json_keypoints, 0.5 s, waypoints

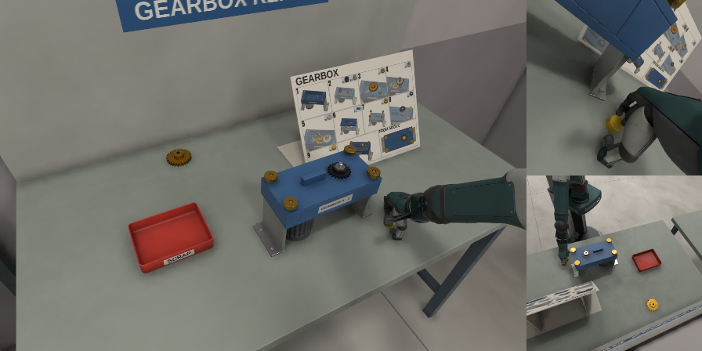R 334 -481 -3, 0 0 -100, 47 -88 0, 27, tips 16 18 106, 16 76 108, 6 44 74. Base. Camera 364 178 699, 33 -64 -69, -88 -48 3
{"arm": {"points": [334.4, -481.3, 117.0, 323.1, -460.7, -3.0, 345.3, -502.0, -3.0], "thumb": [16.2, 17.8, 106.4], "index": [16.2, 75.6, 108.0], "middle": [6.3, 43.8, 73.8]}, "base": [0.0, 0.0, 0.000]}

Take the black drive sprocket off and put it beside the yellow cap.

{"arm": {"points": [361.2, -472.5, 300.5, 355.4, -449.4, 180.6, 377.3, -491.1, 180.7], "thumb": [16.3, 17.6, 107.0], "index": [16.1, 75.8, 108.1], "middle": [6.3, 43.9, 73.4]}}
